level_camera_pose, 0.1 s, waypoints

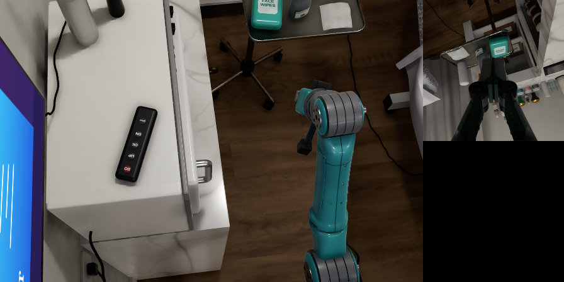R 212 944 489, -8 82 57, -97 -20 14, 0. Camera 2083, 1 93 37, 100 -1 0
R553736372492582557403480514000

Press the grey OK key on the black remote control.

R549730371489579560404476514000
